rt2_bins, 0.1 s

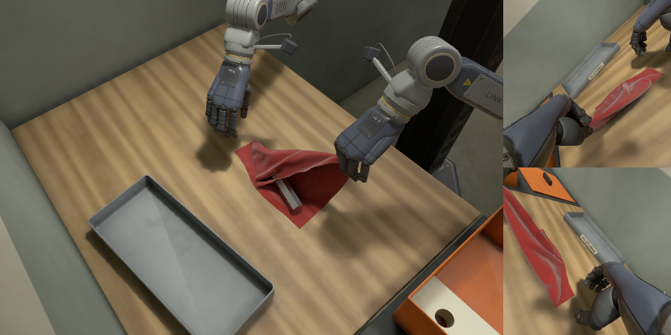R 614 -118 902, 0 0 -100, 87 49 0, 45, tips 15 17 124, 21 76 125, 4 77 125, -12 78 122, -28 79 110. L 533 141 946, 0 0 -100, -100 9 0, 0, tips 14 -47 123, 23 -52 126, 3 -43 123, -12 -47 122, -27 -49 109. Base. Camera 927 405 1574, -32 -49 -81, -80 60 -5

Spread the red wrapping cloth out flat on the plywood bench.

0 130 138 127 128 128 138 136 128 128 128 128 128 128 128 128 128 128 128 128 128 128 128 128 128 128 128 128 128 255 128 128 128 128 128 128 128 128 128 128 128 128 128 128 128 128 128 128
